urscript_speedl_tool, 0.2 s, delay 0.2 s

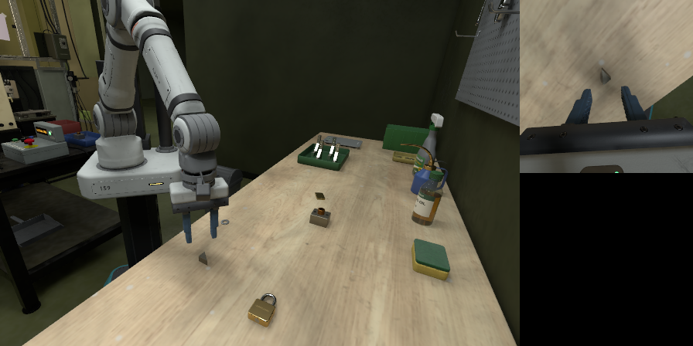R -112 342 472, 0 100 0, -92 0 -38, 43. Camera 409, 2 38 93, 100 -5 0

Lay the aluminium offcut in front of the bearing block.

speedl(in_tool([0.013, 0.002, 0.047, 0.00, 0.00, 0.04]), a=5)
rq_move(168)
